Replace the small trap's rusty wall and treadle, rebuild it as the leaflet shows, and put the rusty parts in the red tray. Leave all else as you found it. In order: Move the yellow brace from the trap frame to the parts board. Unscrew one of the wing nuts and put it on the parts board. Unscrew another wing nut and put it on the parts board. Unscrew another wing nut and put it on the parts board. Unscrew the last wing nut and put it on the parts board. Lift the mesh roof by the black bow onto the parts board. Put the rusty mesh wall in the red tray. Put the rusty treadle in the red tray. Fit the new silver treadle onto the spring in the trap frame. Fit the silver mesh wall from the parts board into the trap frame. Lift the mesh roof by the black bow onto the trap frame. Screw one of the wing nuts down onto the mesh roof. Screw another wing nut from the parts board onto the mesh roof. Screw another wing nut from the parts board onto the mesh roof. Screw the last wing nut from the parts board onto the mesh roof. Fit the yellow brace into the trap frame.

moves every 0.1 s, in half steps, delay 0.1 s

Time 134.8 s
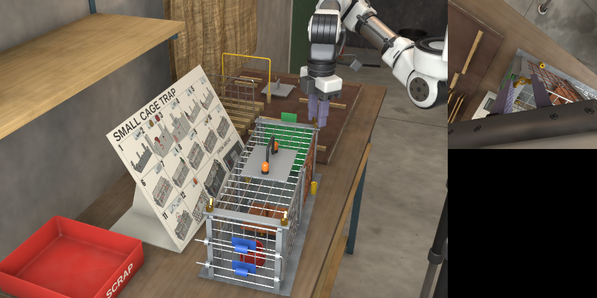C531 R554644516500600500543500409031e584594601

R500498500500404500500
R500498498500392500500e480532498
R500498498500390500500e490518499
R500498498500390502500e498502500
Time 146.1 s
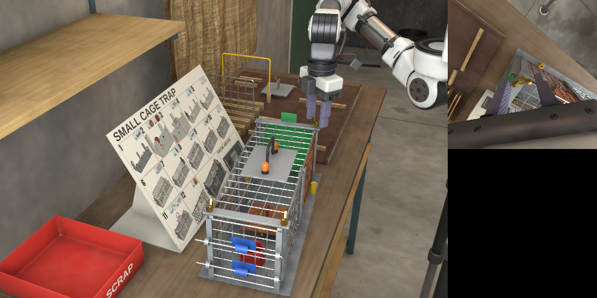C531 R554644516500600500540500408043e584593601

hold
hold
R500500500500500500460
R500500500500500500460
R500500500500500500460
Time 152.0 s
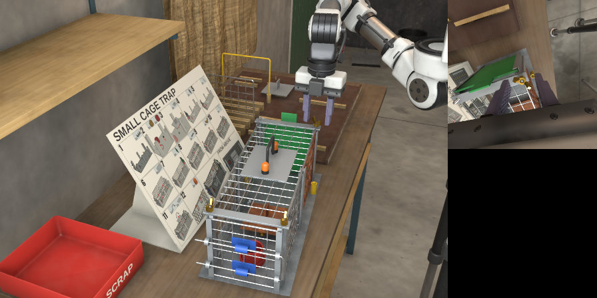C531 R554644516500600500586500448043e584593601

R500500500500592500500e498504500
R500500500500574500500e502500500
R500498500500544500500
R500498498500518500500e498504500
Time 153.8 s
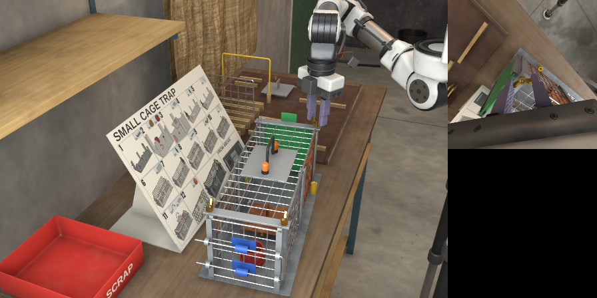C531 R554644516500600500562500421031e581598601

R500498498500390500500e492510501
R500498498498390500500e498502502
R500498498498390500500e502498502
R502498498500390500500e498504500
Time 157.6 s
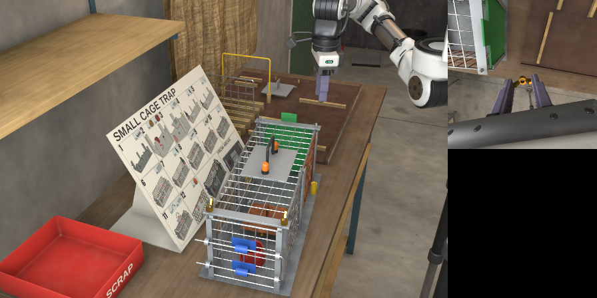C531 R560637538500600500503500600031e604600613

R521506568500534500500e608480512
R523506568502536500500
R521506568500536500500
R522510570500534500500e581518507
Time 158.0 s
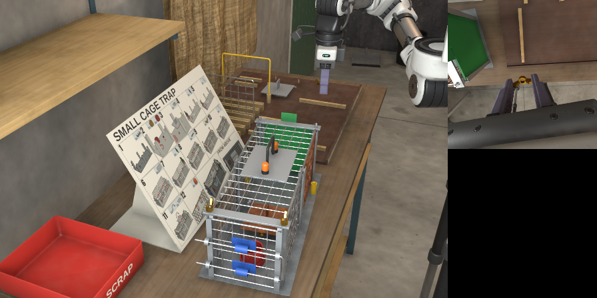C531 R565638552500600500528500596031e624599616

R524510572500534500500
R526510574502536500500e592500492
R526512574502536500500e595484482
R526514572500534500500
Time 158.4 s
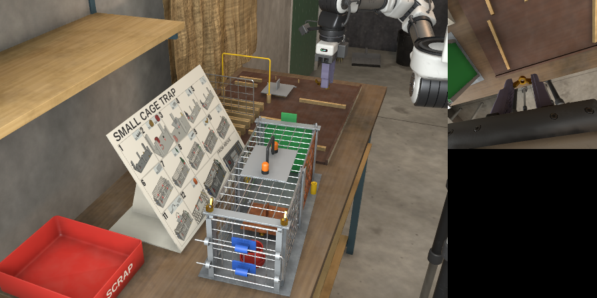C531 R570641567500600500551500586031e641602616

R526518572500534500500e575510486
R526522576500534500500
R524520576502534498500
R524516574502534500500
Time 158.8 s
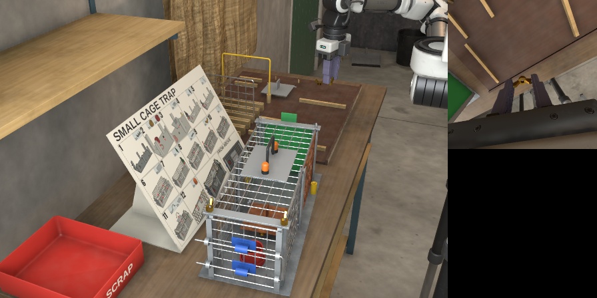C531 R576644582500600499570501572031e658603613

R524516574502536500500
R526518574500536500500e548510481
R526522574500536500500
R526522574500534500500
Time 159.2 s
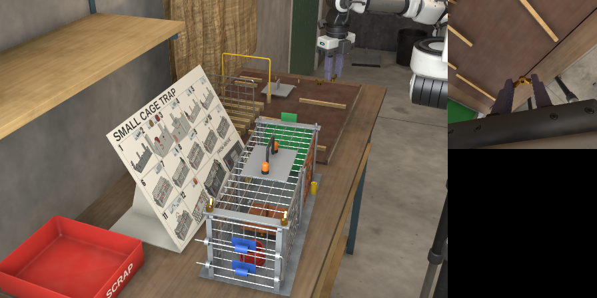C531 R581648597500600499586500552031e668607610

R524520576502534500500
R525518578502534500500
R524518576502536500500
R526518574500534500500
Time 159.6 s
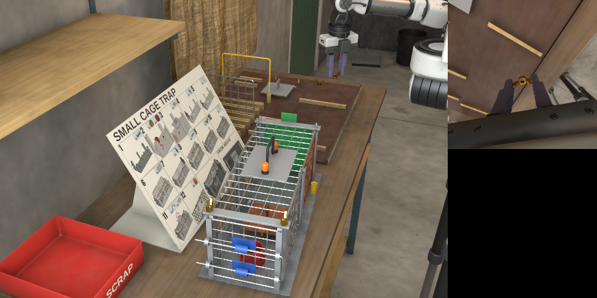C531 R586652613500600500596500529031e674609607

R524518574500534500500
R524518574500534500500
R526520574502536500500
R528520575502536500500
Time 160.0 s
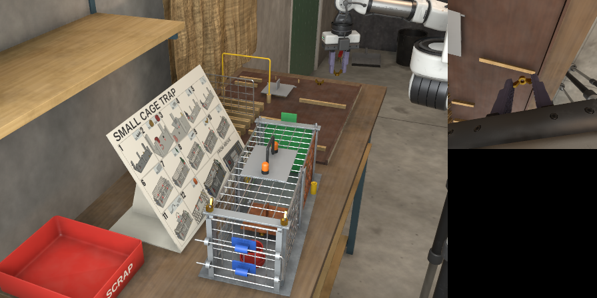C531 R592656628500600499600500505031e678611605

R526520576502534500500
R524520574500534500500
R521522566500534500500
R519526560502534500500
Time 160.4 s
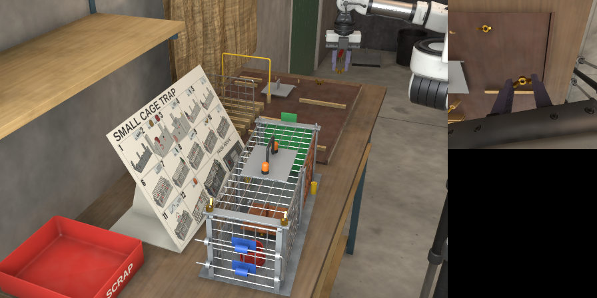C531 R597660643500600499598500480031e678613605

R521538562502526500500
R523552566500520500500
R524564558500514500500
R519566544502510500500
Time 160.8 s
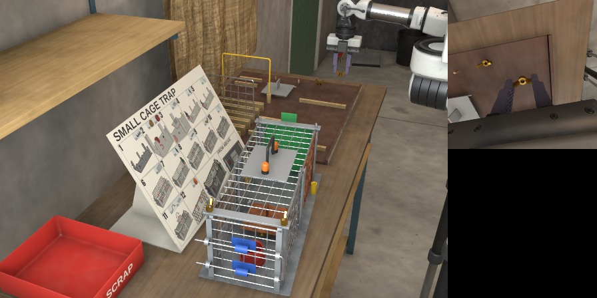C531 R602669656500600499593500463031e677617606

R511556525502506500500
R503542510
R500522502
R500508498
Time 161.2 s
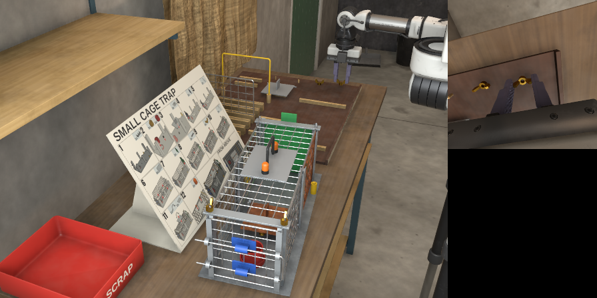C531 R604680660500600500591500459031e677622607

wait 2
R500500500
hold
R502504500
hold
R502504500
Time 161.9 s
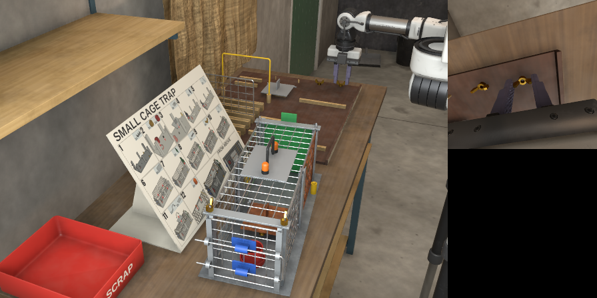C531 R604680660500600500591500459031e677623607

R500504500
R500506500
hold
R502504500
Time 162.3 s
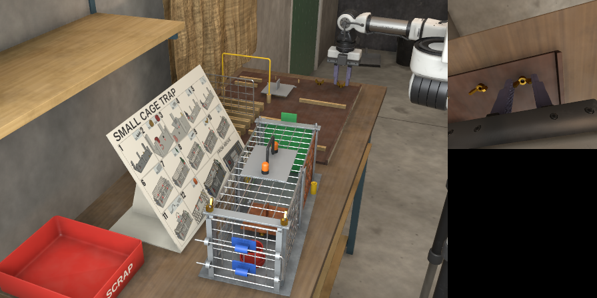C531 R604681660500600500591500459031e677623607

R502504500
R500504500
R500506500
R500500500
hold
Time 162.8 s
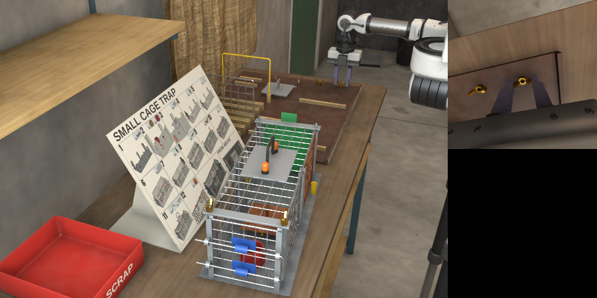C531 R604682660500600500591500459031e677624607

hold
hold
hold
hold
R500500500500500500515
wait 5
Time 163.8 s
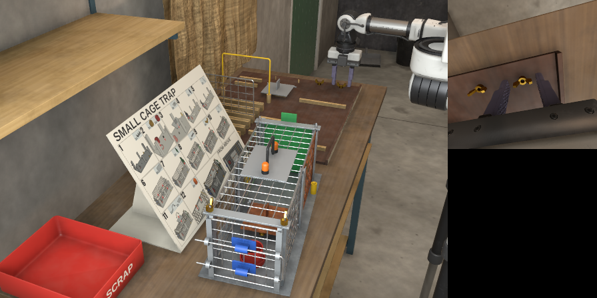C531 R604682660500600500591500459046e677624607

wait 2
R498478500
R496452498
R489426487500502500500
R478418468500504500500
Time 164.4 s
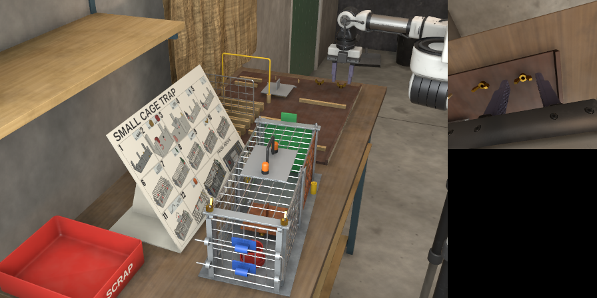C531 R604677660500600500591500459046e677621607

R468424443500510500500
R461442422500516500500
R456458410500518500500
R454464408498518500500
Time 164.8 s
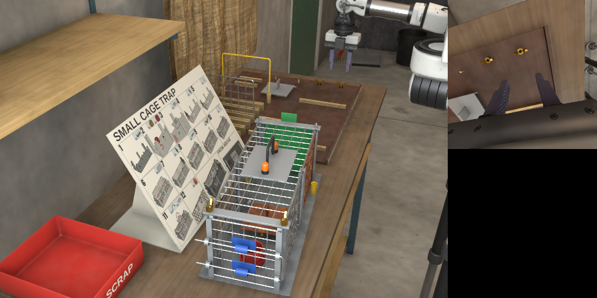C531 R598662650500600500588500453046e677613606

R452466407498518500500
R452468407498518500500
R452468407498518500500
R452468409498518500500
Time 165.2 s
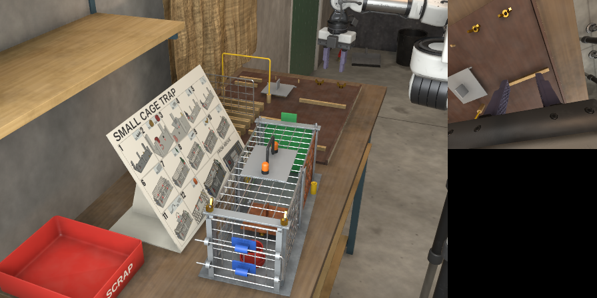C531 R588655631500600500582500442046e674607606

R452468409500518500500
R452468409500516500500
R450466411498516500500
R446464411498518500500
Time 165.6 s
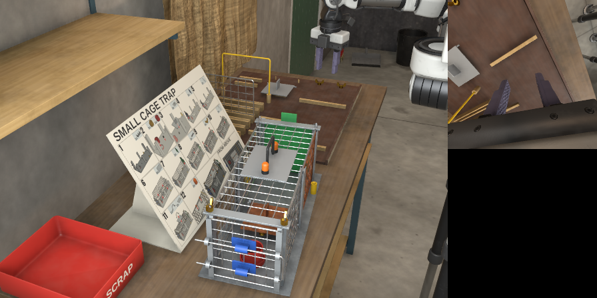C531 R578649612500600501574500433046e668599607

R446466411498518500500e439472513
R448468409500518500500e433486517
R450468411500518502500
R452466411500518502500e423488514
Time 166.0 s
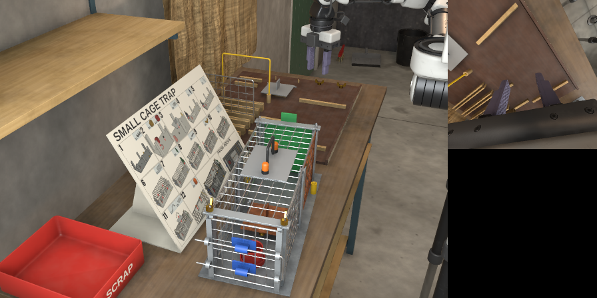C531 R567642594500600500565500424046e655593610

R454464410498516500500e417490513
R452466409498516500500e407496512
R450466409500518500500e405484500
R451466405500518500500e397490497
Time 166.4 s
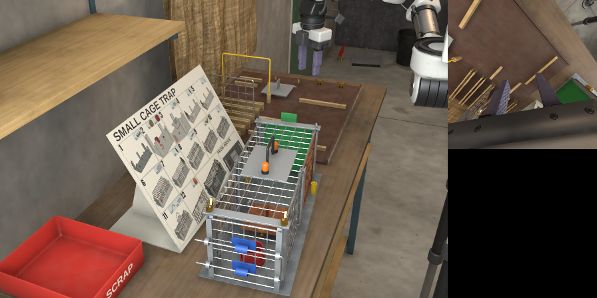C531 R557634576500600500555500416046e639590612

R452470407500518500500e391496494
R451478405498518500500e392496488
R449486405498518500500e391496478
R451492403500520500500e392494469
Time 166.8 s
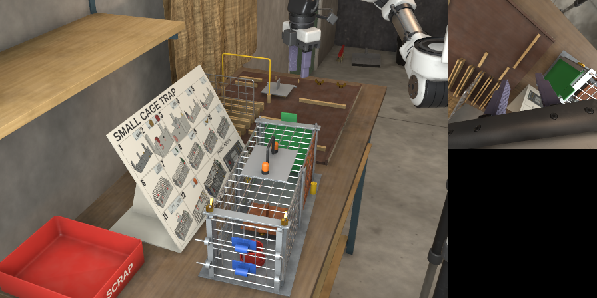C531 R547628556500600500544500410046e617588610

R451498401500520502500e391500464
R451502399500520502500e395500455
R451500399498518500500e394506447
R453498399498518500500e399504439
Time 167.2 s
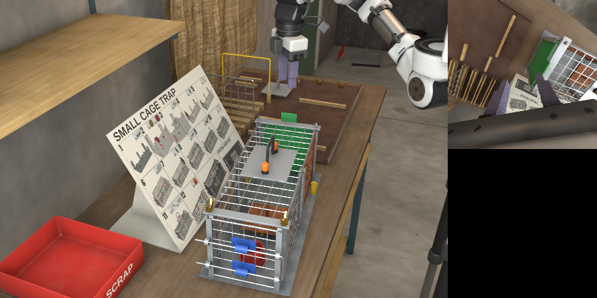C531 R536628536500600501531501405046e594587603

R455498398500520500500e408498434
R455500398500520502500e410508429
R455500398500520502500
R455502398498518502500e429496417
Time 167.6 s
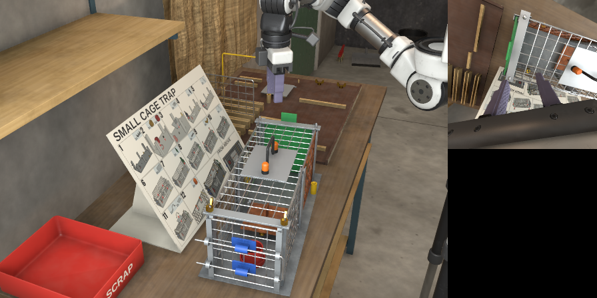C531 R527627515500600501517501401046e574587590

R455500400500518502500
R457502400498518500500e432516413
R455502400498520500500e438522408
R455502398498520500500
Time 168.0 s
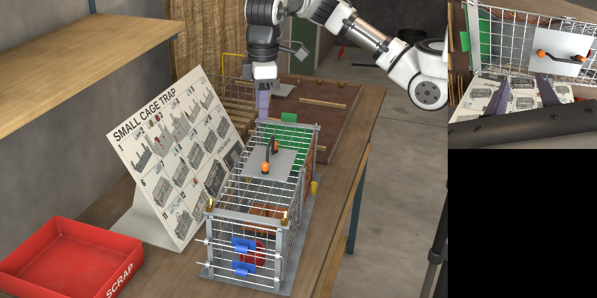C531 R517627495500600501504501400046e560587572

R455498402500520502500
R457498404500518502500
R456500406500518502500
R451502405500520502500
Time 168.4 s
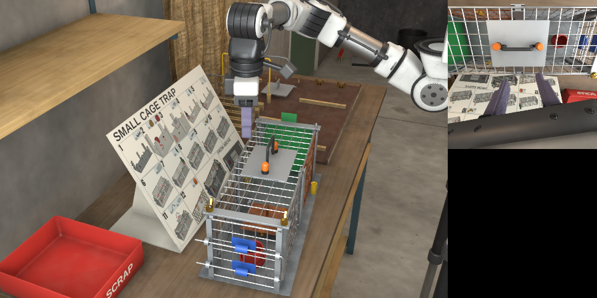C531 R508627474501600500490500401046e551589551

R451504405500518502500
R455510404498516502500
R455514402498514502500
R455518402498512502500
